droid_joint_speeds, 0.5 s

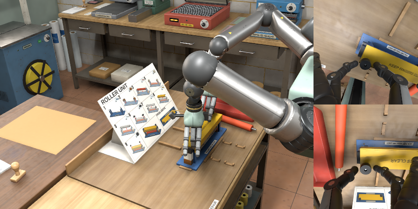R joints 120 27 -116 107 -71 22 72, 507 -127 983, 0 0 -100, -11 99 0, 36, tips 0 -27 145, 23 103 129, 0 26 146, -23 103 129. L joints 130 25 -127 117 -58 25 -73, 468 126 984, 0 0 -100, 33 -94 0, 36, tips 0 28 145, 23 -103 129, 0 -26 147, -23 -103 129. Torso joints 700. Base. Camera -54 1201 1825, 47 -73 -49, -86 -51 -5

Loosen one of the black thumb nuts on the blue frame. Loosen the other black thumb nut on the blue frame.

[0.00, 0.00, -0.01, 0.00, 0.00, 0.01, 2.00, 0.72, 0.000, 0.000, 0.000, 0.000, 0.000, 0.000, 0.000, 0.000, 0.000, 0.000, 0.000, 0.000, 0.06, -0.04, -0.08, 0.01, 0.09, 0.02, -1.99, 0.71, 0.000, 0.000, 0.000, 0.000, 0.000, 0.000, 0.000, 0.000, 0.000, 0.000, 0.000, 0.000, 0.001, 0.000, 0.000, 0.000]
